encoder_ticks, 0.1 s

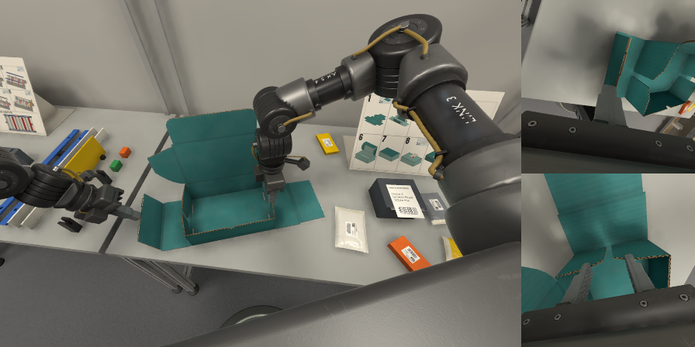R joints 96 17 -116 108 -65 -2 91, 472 -134 94, 1 0 -100, -100 4 -1, 51. L joints 90 52 -113 104 -44 14 -39, 485 255 92, -2 -50 -86, -3 -86 51, 0. Torso joints 813. Head -14 52. Camera 121 -18 652, 60 -15 -79, -24 -97 0
3145,2243,730,3273,1305,2028,3083,51,3070,2640,758,3236,1547,2208,1602,0,813,1888,2641

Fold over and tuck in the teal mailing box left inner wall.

3138,2242,726,3265,1308,2028,3076,52,3071,2658,746,3207,1532,2223,1560,0,812,1887,2640
